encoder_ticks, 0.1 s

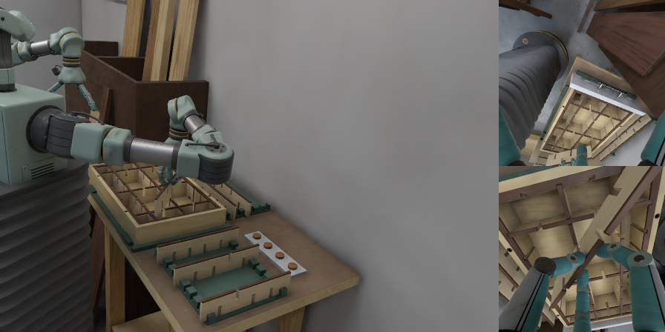R joints 76 70 -65 130 -125 123 88, 351 -316 142, -4 8 -100, -32 94 9, 23, tips 0 -4 145, 23 15 146, -23 15 147. L joints 102 43 -76 109 -126 137 44, 445 209 265, 0 0 -100, 89 45 0, 142, tips 0 109 127, 95 -55 129, -95 -55 129. Torso joints 385. Base. Camera -691 -1046 715, 85 38 -37, 44 -89 11
2910,2846,1313,3523,630,3447,3052,23,0,-4,145,23,15,146,-23,15,147,3208,2539,1184,3284,612,3611,2544,142,0,109,127,95,-55,129,-95,-55,129,385,0,0,2048

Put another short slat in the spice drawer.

2915,2832,1316,3531,630,3434,3199,19,0,9,137,22,3,143,-21,2,144,3211,2539,1184,3281,614,3614,2541,142,0,109,127,96,-55,128,-96,-55,128,383,0,0,2048
